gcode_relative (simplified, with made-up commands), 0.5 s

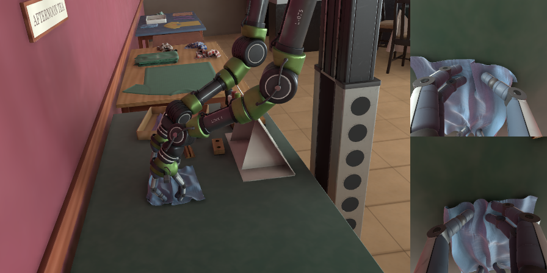R 513 -97 17, 0 0 -100, -100 0 0, 26, tips 0 -18 146, 12 30 146, -12 19 146. L 510 91 17, -1 -1 -100, 100 1 -1, 29, tips 0 13 146, 12 -37 147, -12 -29 147. Base. Camera 454 1189 743, -7 -90 -42, -99 11 -7

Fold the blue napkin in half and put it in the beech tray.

T1 G91 G1 X0.0 Y0.0 Z0.0 A0.0 B0.0 C0.0 S13.4
T1 M100 (thumb) 0.0 4.8 -0.6
T1 M100 (middle) 0.0 -7.1 0.3
T2 G91 G1 X0.0 Y0.0 Z0.0 A0.0 B0.0 C0.0 S18.5
T2 M100 (thumb) 0.0 -7.1 0.7
